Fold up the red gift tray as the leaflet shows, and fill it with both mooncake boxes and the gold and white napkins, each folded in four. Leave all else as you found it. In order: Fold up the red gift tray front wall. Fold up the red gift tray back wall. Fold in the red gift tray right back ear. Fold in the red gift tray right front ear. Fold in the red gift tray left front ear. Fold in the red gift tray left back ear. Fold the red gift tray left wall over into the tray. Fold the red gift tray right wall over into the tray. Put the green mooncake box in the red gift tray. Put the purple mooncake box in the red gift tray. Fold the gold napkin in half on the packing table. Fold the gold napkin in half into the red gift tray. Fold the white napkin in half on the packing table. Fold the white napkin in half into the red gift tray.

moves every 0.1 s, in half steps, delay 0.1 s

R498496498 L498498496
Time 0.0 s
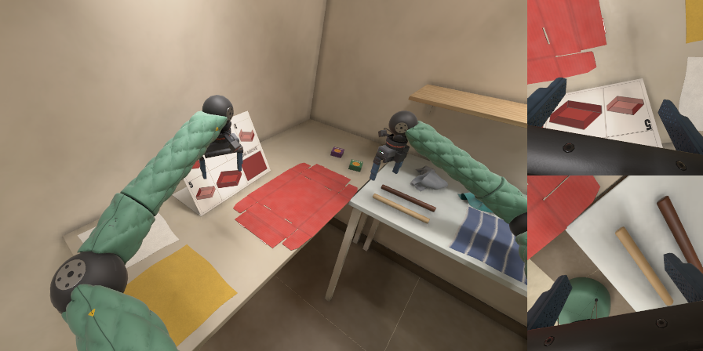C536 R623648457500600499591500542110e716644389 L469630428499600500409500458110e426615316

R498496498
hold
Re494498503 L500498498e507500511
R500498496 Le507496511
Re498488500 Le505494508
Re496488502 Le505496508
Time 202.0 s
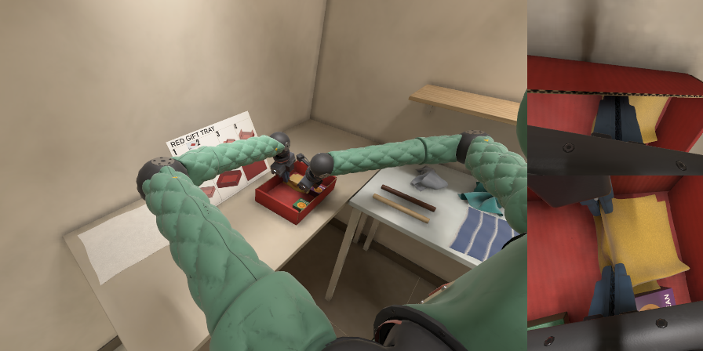C536 R546675468483585550560469573003e680604439 L531675481524595520561469573003e446597369

hold
hold
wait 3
R500496498 L500494498
R502496498
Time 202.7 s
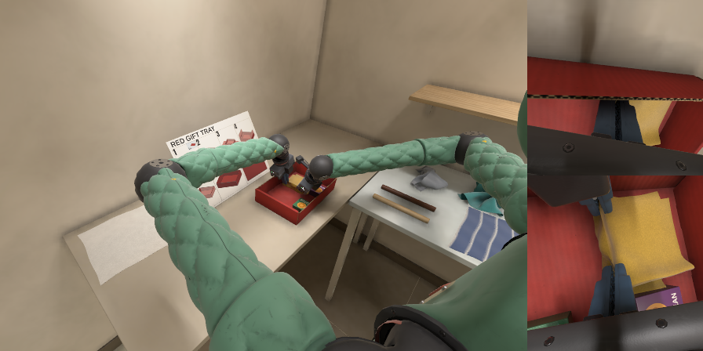C536 R546676467483585550560469573003e679606439 L531676480524595520561469573003e445598368

hold
hold
hold
R495498490504500496500 L495496490506500495500
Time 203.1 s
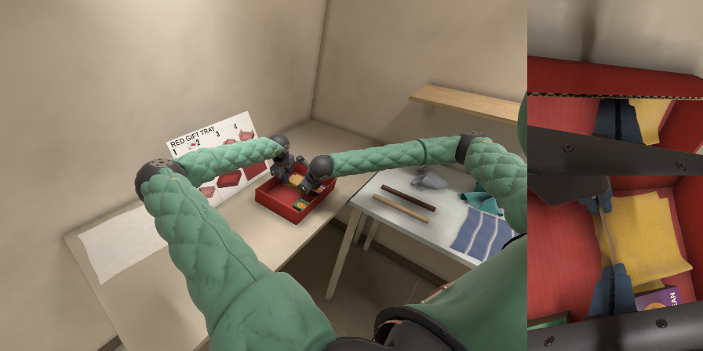C536 R546676467483585550560469573003e679605439 L531676480524595520561469573003e445597368

R492496481511500491500 L492496481511500491500
R488496475513500489500 L488498477515500489500e470522473
R490496477513500489500 L490498479513500489500e474518476
R497498486509500493500 L495498486509500493500e487516487
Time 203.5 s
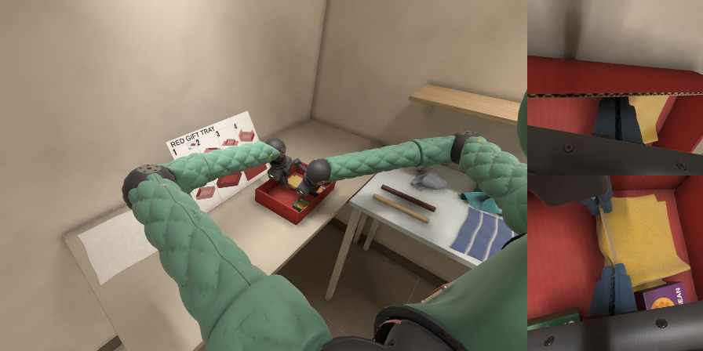C536 R545676464487582555558461571003e676606440 L530676477529592527560461570003e439599364

Le502516500
L502496498
hold
hold
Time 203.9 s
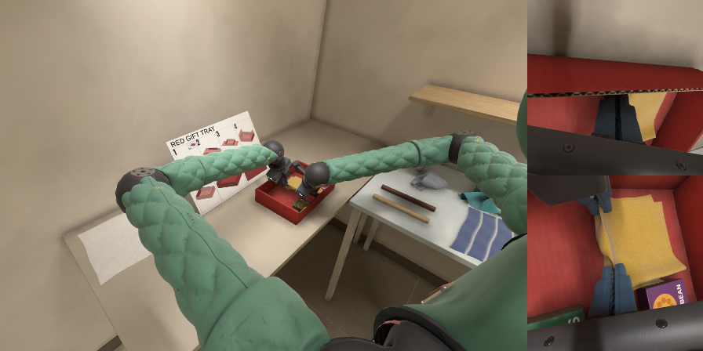C536 R545676464489581558557458570003e674606441 L530676476531591529559458569003e437599362

R496492496500500500516 L496492496500500498515
R497486494500500500526e488496503 L496486496500500498525
R495476492e486488505 L495478492
R491468487500500500517 L493468487500500500504
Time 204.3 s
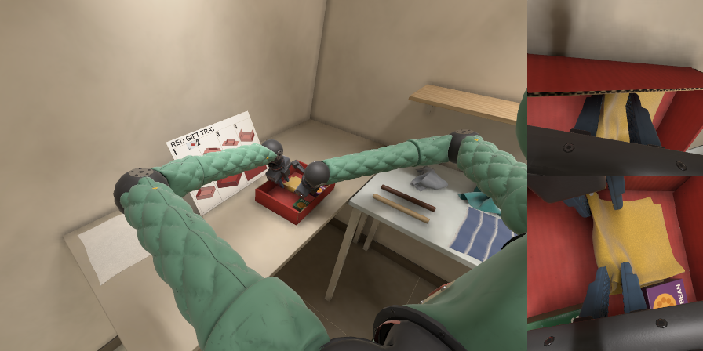C536 R544675463489581558557458570026e673605441 L529675476532590529558457569028e436599361

R487456483 L488454481500500502500
R484442479498500502504 L484438477498500504504
R476426472494500505500 L478426470494500505500
R473418466489500507504e485476507 L475418466489500507504
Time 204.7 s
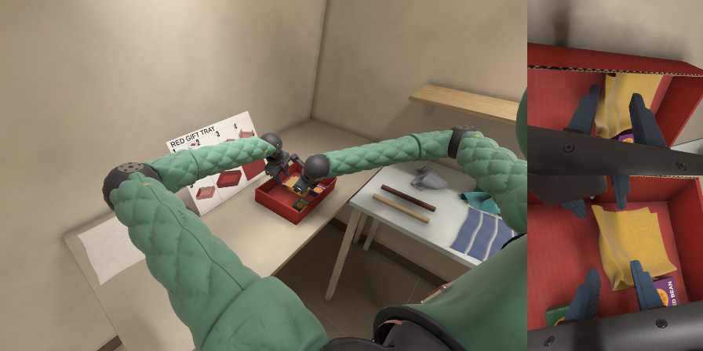C536 R541665460488582557558459571037e672601442 L526665472530591528559459570036e433594359

R467414461487500509500e477468508 L467414463487500511500
R465418461487500511500 L467418465487500511500
R476446472491500507500 L476444476489500507500
R489476487 L489476489
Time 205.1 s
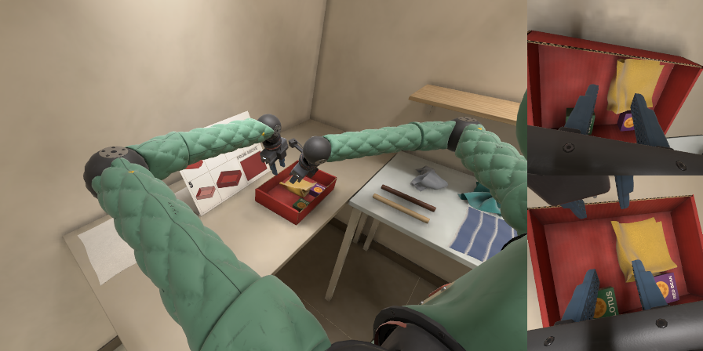C536 R535649452482585549560470574041e669595443 L520649466524595520561469573040e430583355

hold
hold
R500498498
hold
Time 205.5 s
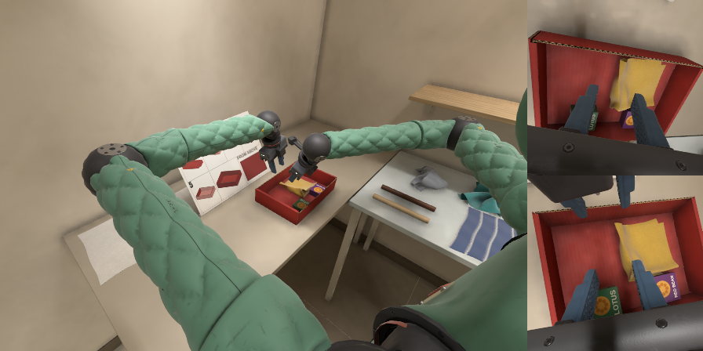C536 R535648452482585549560470574041e669594443 L520648465523595519561471573040e429581355

L498496494
hold
hold
hold
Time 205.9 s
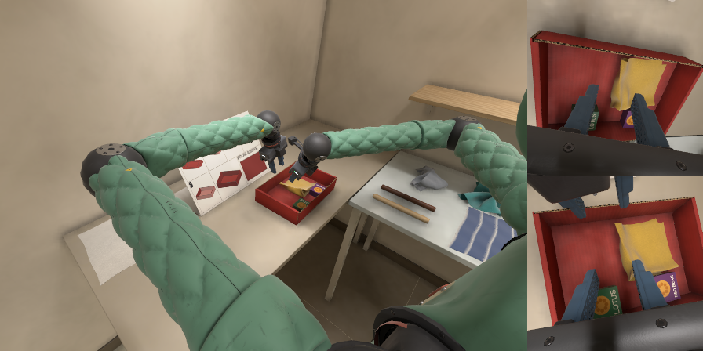C536 R535648452482585549560470574041e669594443 L519648465523595519561471573040e429581355

R522518522498500502480 L519518518500500502480
R546538546498500504468 L539540537498500504468
R565554564496500504500 L554560549496500504500
R562556557496500504490e558524479 L548562546496500504488e567538560
R547560544e542524483 L535566533e558540549
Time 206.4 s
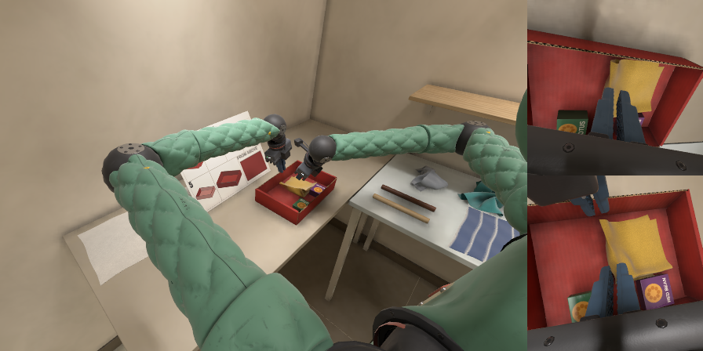C536 R542655460481586547561473575007e678598440 L526655471522596517562473574006e437584362

R528558524498500502500e525528488 L519560518498500502500
R510554505496500504500e509532493 L506558502498500502500
R498542496e496528498 L500548494498500504500
R485530483498500504500e486524503 L497532490498500504500
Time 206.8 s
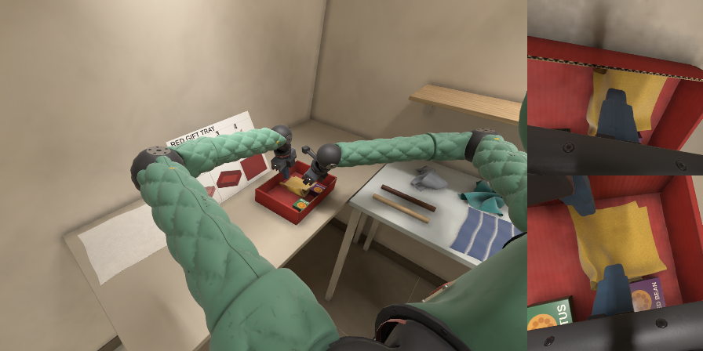C536 R549668467479587545562476575000e685602437 L531669476520597514562476574000e445590369

R478518476498500504500 L493518487498500504500
R474514472496500504500 L491510487496500504500
R474516472496500502500 L491510487
R476518476496500502500 L491512487496500502500
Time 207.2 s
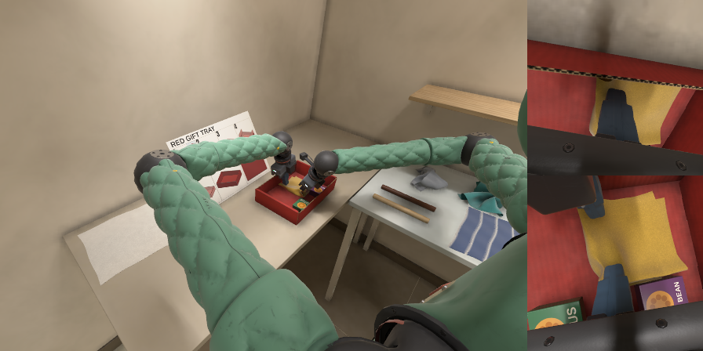C536 R546673463477587543562480576000e683606438 L530674475517598512563480575000e445592369

R478518478496500504500 L489514485496500504500
R485516485 L491512487
R489512487498500504500 L493510489498500504500
R493510491496500504500 L495508492496500504500
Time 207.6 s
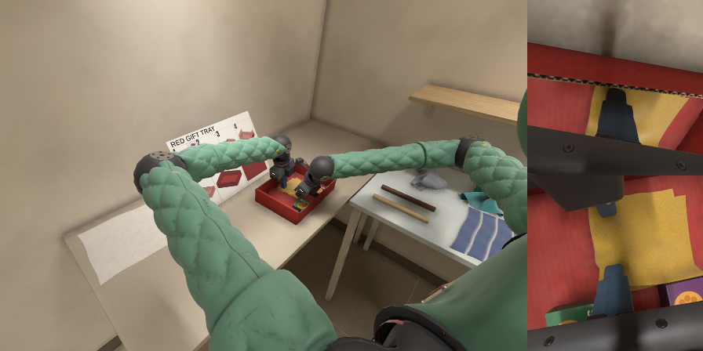C536 R541677459475588540563483576000e680609438 L528678473515598509564483575000e445593369

R497506494496500504500 L498504494496500504500
hold
L498500498
R498500498
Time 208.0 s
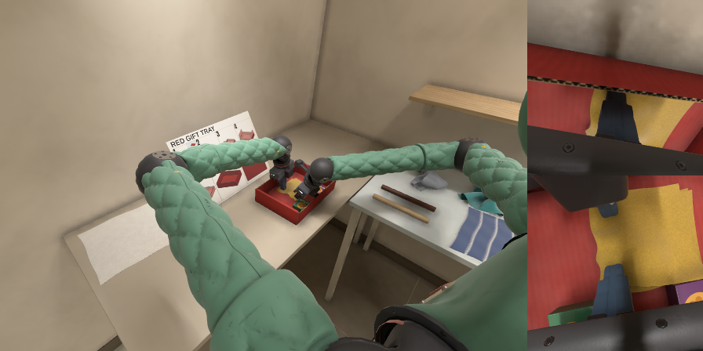C536 R541679458473588538563486576000e680611438 L528679472513599507564486576000e446593369

hold
L498498498
R500492498 L498490498
R500480498 L498480498
R502466502498500500500e500484504 L500466498500500502500
